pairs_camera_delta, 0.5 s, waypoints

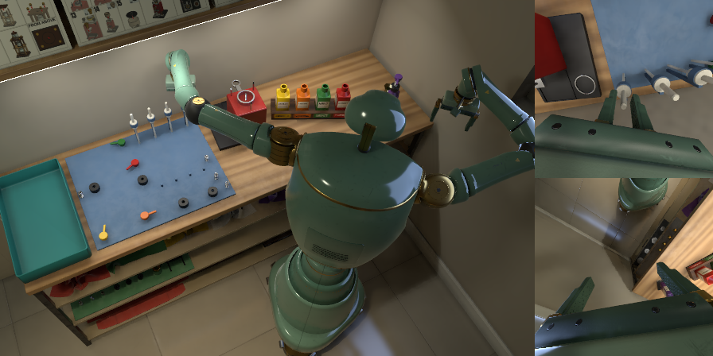R 632 -193 1676, -4 55 83, -94 -29 15, 110. L -340 -317 1960, -4 55 83, -100 2 -6, 25. Base. Camera 2451, 4 -55 -83

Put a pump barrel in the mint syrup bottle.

R: position x=+0 y=+0 z=+0 | L: position x=+0 y=+6 z=+9 rotation rx=+0.1 ry=+0.0 rz=+0.0 grip=-10 | base forward=+0 left=+0 turn_left=+0.0
